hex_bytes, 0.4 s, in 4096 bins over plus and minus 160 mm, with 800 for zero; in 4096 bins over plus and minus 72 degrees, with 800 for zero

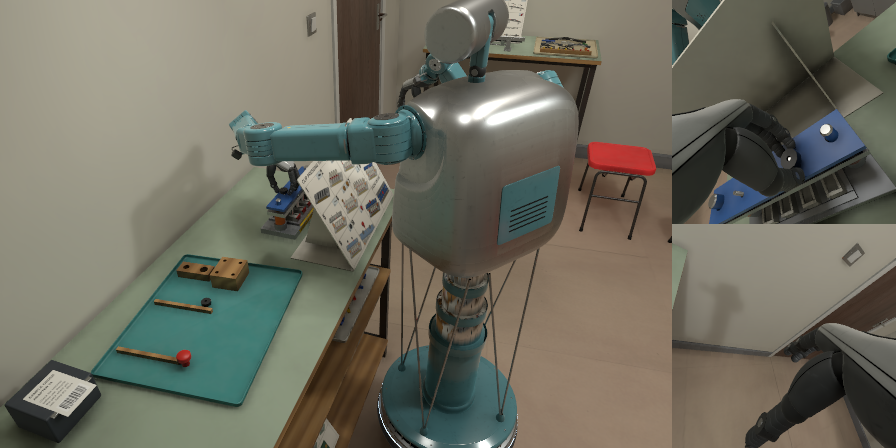R 234 655 1623, -1 100 0, -50 0 86, 96, tips 15 -12 123, 21 106 124, 4 106 125. L -182 776 1325, 0 100 0, -98 0 19, 25, tips 15 -26 124, 24 -66 125, 6 -67 125. Base. Camera 898, -2 57 82, 100 3 0

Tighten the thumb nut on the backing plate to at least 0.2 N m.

8008008008008008000008008008008008008008008008007FD80A8037FE7FC2FCB857FB80D8017FF7EC800800800800800800800
